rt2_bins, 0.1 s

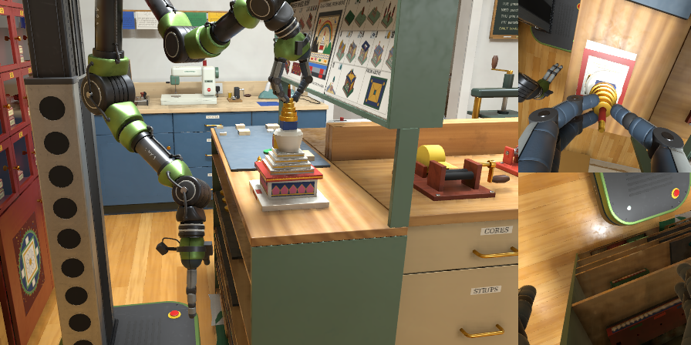R 229 -388 686, 8 20 -98, 19 96 21, 126, tips 0 -88 137, 12 87 138, -12 87 138. L 476 -265 1127, -2 3 -100, 98 18 -1, 13, tips 0 15 145, 12 -15 146, -12 -14 147. Base. Camera 202 -1360 1277, 17 94 -30, 98 -18 1

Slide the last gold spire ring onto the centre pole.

0 128 128 128 128 128 128 0 128 128 128 128 128 128 128 128 128 128 128 128 128 128 128 178 128 143 131 128 116 130 128 114 130 128 128 128
